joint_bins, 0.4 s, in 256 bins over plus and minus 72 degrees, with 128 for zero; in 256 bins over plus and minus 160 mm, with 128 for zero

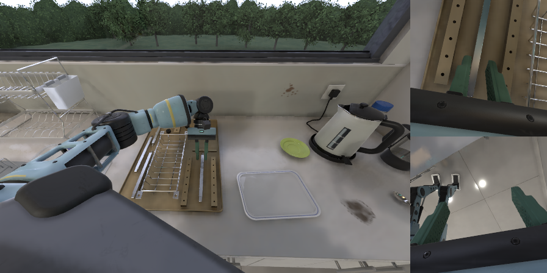R joints 125 79 -75 123 108 -111 36, 354 -381 1107, 0 0 -100, 20 -98 0, 90. L joints 94 34 -75 71 108 -107 -115, 484 209 905, -56 -26 -79, -42 91 0, 22. Torso joints 438. Base. Head 26 43. Camera 171 37 1354, 65 33 -68, 45 -90 0

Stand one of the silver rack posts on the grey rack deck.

128 128 128 128 128 128 128 207 122 129 128 135 125 134 131 51 128 128 128 128 128 128
